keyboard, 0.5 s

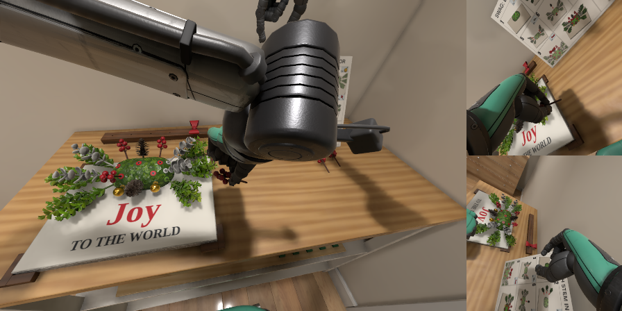R 82 43 399, -9 100 2, -98 -10 19, 12, tips 15 28 125, 15 65 126, 6 44 74, -10 40 66, -21 39 59. L 9 238 190, -17 98 -5, 9 -3 -100, 0, tips 16 -37 124, 17 -52 125, 6 -44 68, -10 -42 61, -21 -40 54. Base. Head -10 28. Camera 1167, 3 69 72, 100 -5 0

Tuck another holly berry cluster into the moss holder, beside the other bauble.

R> x1 L> a24 r6 s12 k2 q20 j4
